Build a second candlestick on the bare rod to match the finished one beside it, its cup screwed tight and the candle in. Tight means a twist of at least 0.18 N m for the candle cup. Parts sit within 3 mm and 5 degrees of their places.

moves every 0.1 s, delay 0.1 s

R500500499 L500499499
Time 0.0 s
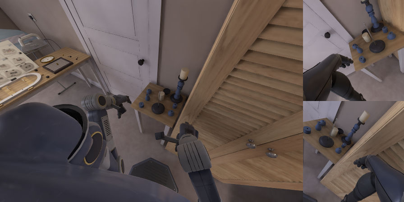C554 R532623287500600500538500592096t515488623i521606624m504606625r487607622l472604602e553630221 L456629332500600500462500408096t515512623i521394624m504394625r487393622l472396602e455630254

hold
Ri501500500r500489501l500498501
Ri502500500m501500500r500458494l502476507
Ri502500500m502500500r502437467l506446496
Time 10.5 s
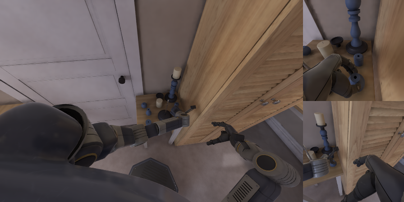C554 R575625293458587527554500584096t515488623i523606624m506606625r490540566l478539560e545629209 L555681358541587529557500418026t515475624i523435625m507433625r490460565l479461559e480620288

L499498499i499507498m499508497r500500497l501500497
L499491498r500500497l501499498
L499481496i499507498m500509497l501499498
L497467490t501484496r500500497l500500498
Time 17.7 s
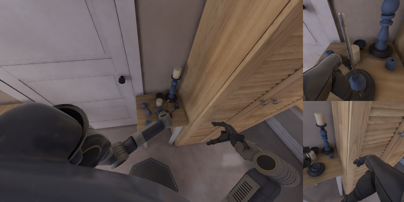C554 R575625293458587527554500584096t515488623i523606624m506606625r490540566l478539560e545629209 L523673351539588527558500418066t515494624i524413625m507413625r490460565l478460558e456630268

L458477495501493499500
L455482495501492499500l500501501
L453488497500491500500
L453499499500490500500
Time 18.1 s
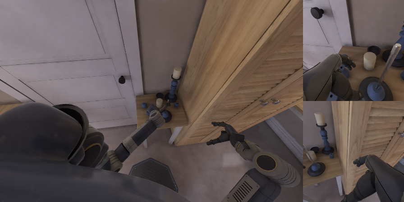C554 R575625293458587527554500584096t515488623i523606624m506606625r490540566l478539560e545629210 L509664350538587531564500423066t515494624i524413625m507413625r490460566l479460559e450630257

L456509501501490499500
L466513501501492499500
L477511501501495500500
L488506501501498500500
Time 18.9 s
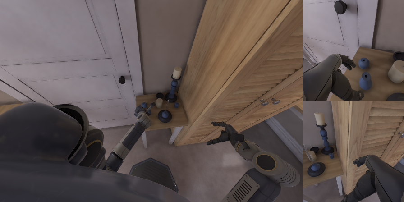C554 R575625293458587527554500584096t515488623i523606624m506606625r490540566l478539560e545629210 L485668350533587538576500435066t515494624i524413625m507413625r490460566l479461560e447628246

L505510504
L510520508
L512526511
L511528512
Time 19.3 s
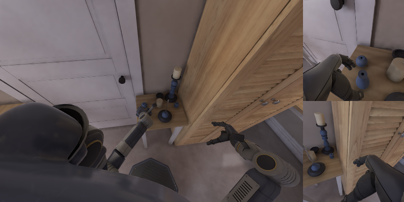C554 R575625293458587527554500584096t515488623i523606624m506606625r490540566l478539560e545629210 L488674353533587538576500435066t515494624i524413625m507413625r490460566l479461560e448629249

L508525509
L506520506
L503511502
L501503500
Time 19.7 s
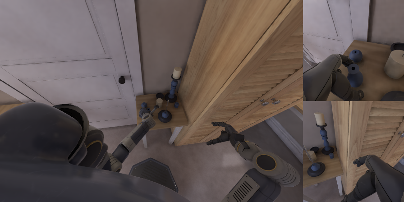C554 R575625293458587527554500584096t515488623i523606624m506606625r490540566l478539560e545629210 L491684357533587538576500435066t515494624i524413625m507413625r490460566l479461560e450630255

hold
hold
L498499499t500495500i500505500m500505500
hold
Lt500495500i500505500m500505500
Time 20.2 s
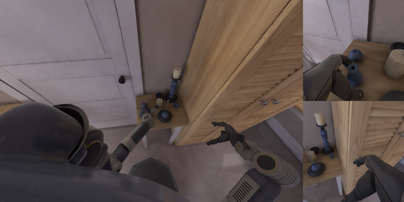C554 R575625293458587527554500584096t515488623i523606624m506606625r490540566l478539560e545629210 L491684357533587538576500435065t515493624i524414625m507414625r490460566l479461560e450630256

L499500500t500496500i500505500m500505500
Lt500496500i500505500m500505500
Lt500496500i500505500m500505500
L499499499t500496500i500505500m500505500
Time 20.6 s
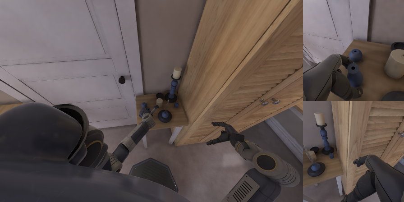C554 R575625293458587527554500584096t515488623i523606624m506606625r490540566l478539560e545629210 L491684357533587538576500435052t515487624i524421625m507421625r490460566l479461560e450630256

Lt500496500i500505500m500505500
Lt500496500i500505500m500505500
Lt500501500i500505500m499500500
Lt500497500i500501500m500501500
Lt500490499i499503499m500504499r500500498l500499498
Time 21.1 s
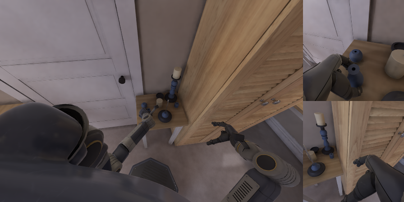C554 R575625293458587527554500584096t515488623i523606624m506606625r490540566l478539560e545629210 L491684357533587538576500435043t515485625i524428626m506426625r490460566l479461560e450630255

Lt501482497i499506498m500507498r500500497l501500497
Lt501482496i499508498m500508497l501500497
Lt501482496i499510498m500510497r500500497l501499497
Lr500500497l501500497
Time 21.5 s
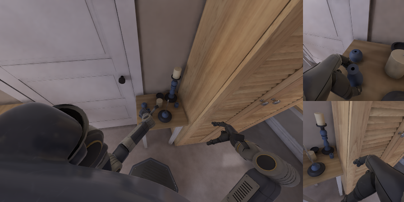C554 R575625293458587527554500584096t515488623i523606624m506606625r490540566l478539560e545629210 L491684357533587538576500435040t515482624i524428625m506427625r490460564l479461557e450630255

L500498499l500500498
L501492499r500500497l500500498
L502484498
L504470498i499508499r500499497l500499498
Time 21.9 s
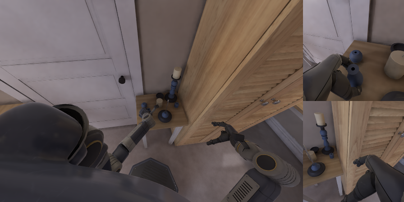C554 R575625293458587527554500584096t515488623i523606624m506606625r490540566l478539560e545629210 L491683357533587538576500435040t515482624i524428625m506427625r490460560l479461554e450630255

L507459498
L511453496
L514451495t502482497r500499498l500499499
L516451496
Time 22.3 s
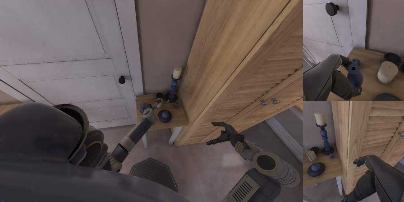C554 R575625293458587527554500584096t515488623i523606624m506606625r490540566l478539560e545629210 L495664355533586538576500435040t515482624i524428625m506427625r490459558l479459552e450630256

L517452497
L518454496
L520455495i499509498r500499499l500499499
L522456493
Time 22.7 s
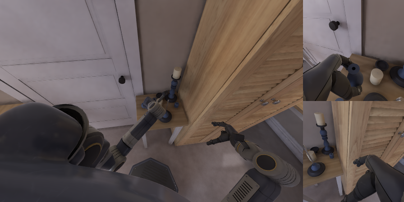C554 R575625293458587527554500584096t515488623i523606624m506606625r490540566l478539560e545629210 L503644354533586538576500435040t515482624i524428625m506427625r490458556l478459551e454630264

L524458492
L528461493
L532465495
L533479498e525488529
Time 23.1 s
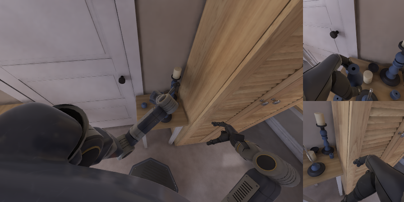C554 R575625293458587527554500584096t515488623i523606624m506606625r490540566l478539560e545629210 L514626351533586538576500435039t515482624i524429625m506427625r490457556l478458550e463628277

L529493500
L517501501
L506504500
hold
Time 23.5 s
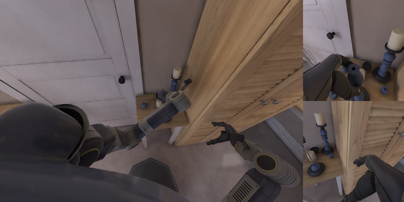C554 R575625293458587527554500584096t515488623i523606624m506606625r490540566l478539560e545629209 L525623351532587538576500435039t515482624i524429625m506427625r490457556l478458550e471624286

L499501499
hold
hold
L500501500500500499500
L500503500
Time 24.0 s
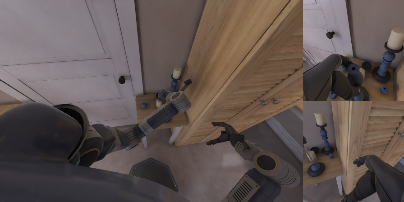C554 R575625293458587527554500584096t515488623i523606624m506606625r490540566l478539560e545629209 L525624351533587538576500435039t515482624i524429625m506427625r490457556l478458550e471624285

L499504500500500499500
L499505499
L499507499
L499508499
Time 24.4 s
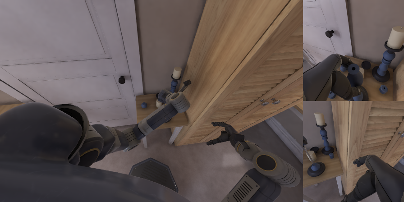C554 R575625293458587527554500584096t515488623i523606624m506606625r490540566l478539560e545629209 L525626352534586538576499435039t515482624i524429625m506427625r490457556l478458550e470625284

L499505499
hold
hold
L500512500
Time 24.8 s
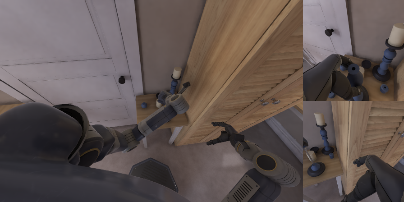C554 R575625293458587527554500584096t515488623i523606624m506606625r490540566l478539560e545629209 L525628351534586538576499435039t515482624i524429625m506427625r490457556l478458550e469625283

L501526500
L501537499
L501543499
L501546498
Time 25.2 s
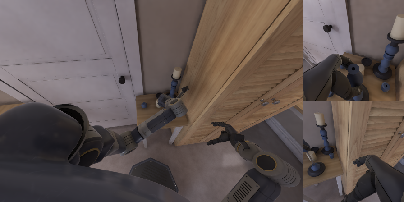C554 R575625293458587527554500584096t515488623i523606624m506606625r490540566l478539560e545629210 L525638352534586538576499435039t515482624i524429625m506427625r490457556l478458550e466627280

L501546498
L500543498
L499538498
L498527498
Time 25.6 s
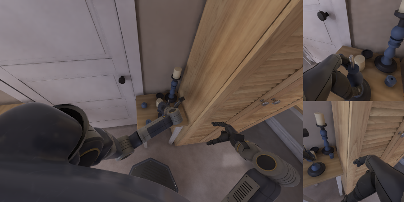C554 R575625293458587527554500584096t515488623i523606624m506606625r490540566l478539560e545629210 L526656352534586538576499435039t515482624i524428625m506427625r490457556l478458550e463628275

L499517498
L499508498
hold
hold
